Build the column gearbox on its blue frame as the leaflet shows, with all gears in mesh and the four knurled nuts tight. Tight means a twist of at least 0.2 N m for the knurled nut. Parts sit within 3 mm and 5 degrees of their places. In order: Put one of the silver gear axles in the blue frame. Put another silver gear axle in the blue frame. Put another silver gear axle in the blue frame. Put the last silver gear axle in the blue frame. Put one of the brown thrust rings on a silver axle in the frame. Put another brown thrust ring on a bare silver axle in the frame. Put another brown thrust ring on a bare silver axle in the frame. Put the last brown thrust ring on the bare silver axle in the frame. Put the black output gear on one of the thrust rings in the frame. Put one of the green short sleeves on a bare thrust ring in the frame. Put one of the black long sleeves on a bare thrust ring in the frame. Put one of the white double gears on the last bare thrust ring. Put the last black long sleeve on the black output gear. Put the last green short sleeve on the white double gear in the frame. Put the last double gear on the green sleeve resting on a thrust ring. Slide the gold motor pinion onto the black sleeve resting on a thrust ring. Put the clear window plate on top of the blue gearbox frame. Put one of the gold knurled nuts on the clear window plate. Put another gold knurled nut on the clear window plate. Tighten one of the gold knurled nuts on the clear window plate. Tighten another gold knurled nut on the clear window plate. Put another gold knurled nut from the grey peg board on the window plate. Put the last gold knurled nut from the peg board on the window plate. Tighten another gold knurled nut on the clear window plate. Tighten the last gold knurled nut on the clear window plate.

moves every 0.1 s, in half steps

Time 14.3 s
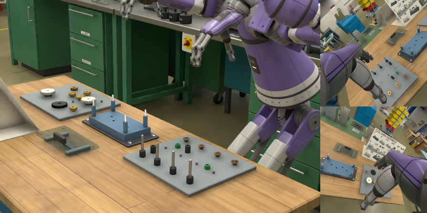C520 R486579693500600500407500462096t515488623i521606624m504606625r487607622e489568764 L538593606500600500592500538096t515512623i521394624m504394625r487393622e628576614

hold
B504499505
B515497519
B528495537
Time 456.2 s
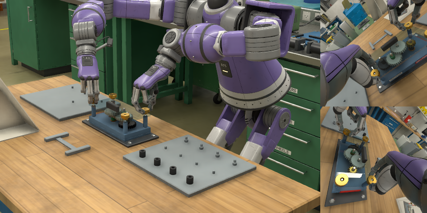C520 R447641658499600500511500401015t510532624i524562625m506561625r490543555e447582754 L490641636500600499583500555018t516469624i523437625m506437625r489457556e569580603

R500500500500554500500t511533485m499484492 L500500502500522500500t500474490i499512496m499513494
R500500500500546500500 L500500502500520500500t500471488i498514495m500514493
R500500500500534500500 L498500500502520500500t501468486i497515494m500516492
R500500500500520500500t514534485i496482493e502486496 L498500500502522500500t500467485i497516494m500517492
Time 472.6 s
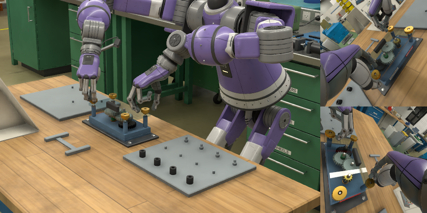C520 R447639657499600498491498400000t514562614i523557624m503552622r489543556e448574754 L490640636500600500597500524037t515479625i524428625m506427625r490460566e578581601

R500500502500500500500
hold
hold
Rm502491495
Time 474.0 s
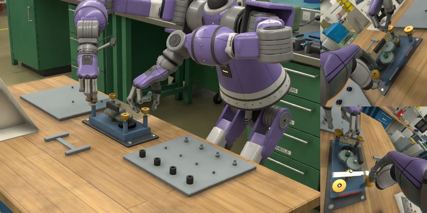C520 R447639657499600499508499400000t517550618i524564625m505561624r490541562e447577754 L490640636500600500597500524037t515479625i524428625m506427625r490460566e577581601

R501514506504436500500t498468507i499507501m501510502r500500504
R498516504502440498500t498470505m501502500r500499503
R497516506502452498500t498484506i499497500m501497500e499526474
R497516508502466500500t498490505i500495500m500495500e500516478
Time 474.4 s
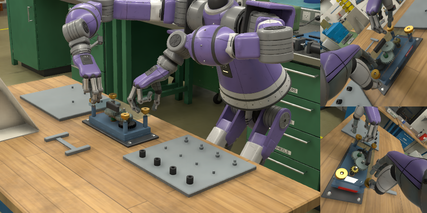C520 R448639657500600499547499412016t517540619i523570626m506571625r490540566e447583749 L491640636500600500597500524037t515479625i524428625m506427625r490460566e578581601

R497516510502476500500i500495500m500495500e500512486
R497518508502486500500t498491504i500495500m500495500
Rt499491505i500495500m500495500
Ri500495500m500495500
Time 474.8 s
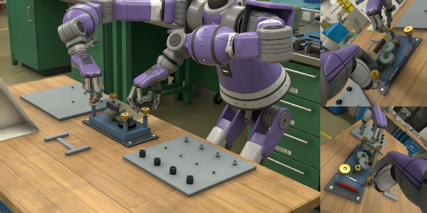C520 R447639657500600499556499417007t516544620i524565625m506565625r490540566e447584747 L491640636500600500597500524037t515479625i524428625m506427625r490460566e577581601

Rt499491504i500495500m500495500
Rt499493504i500494500m500495500
Rt499494504i500499500m500495500
R496520502502500500500t499494503m500495500
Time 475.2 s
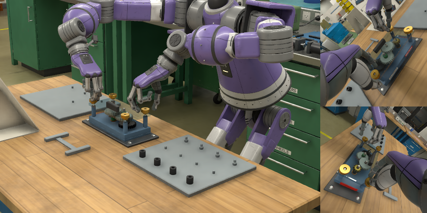C520 R447638657500600499556499417000t516545622i524560626m506559626r490540566e447584747 L491640636500600500597500524037t515479625i524428625m506427625r490460566e577581601

R496520502502504500500t499496503m500499500
R496522502502508500500t499497502m500499499
R498522504502514500500
R498522502502518500500t499498500i499495499m500494498
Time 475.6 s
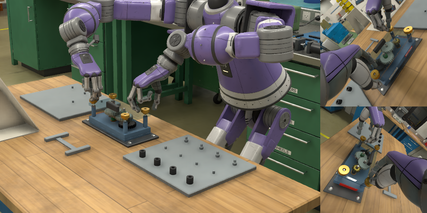C520 R447638658499600499551499414000t516547623i524561626m507560626r490540566e447583749 L491640636500600500597500524037t515479625i524428625m506427625r490460566e577581601

R498522502504520500500t501511494i498489496m499487494r500500498
R498522502504520500500t503523487i497483493m498482491r500500497
R498522504502520500500t503527484i497484492m498480489
R496520504502520500500t503524486r500500497
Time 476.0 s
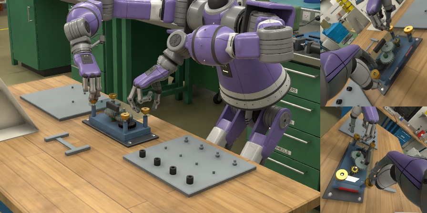C520 R447638657499600499538499407000t516549621i523556624m504555625r490540563e447582751 L491640636500600500597500524037t515479625i524428625m506427625r490460566e578581601

R496518504502522500500i497486494m501484491r500500497
R499520506502522500500e501484508
R499520506502522500500r500500497e501488506
R499520510504520500500r500501497e500492504
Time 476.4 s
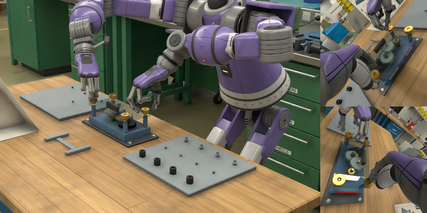C520 R447638657499600498523498403000t515551620i522555624m508555625r490540560e447579753 L491640636500600500597500524037t515479625i524428625m506427625r490460566e577581601

R501518510504520500500e501492508
R501518510504520500500m497484491r500501498e500486504
R501518510504520500500r500501498
R499518508504520500500t504520488
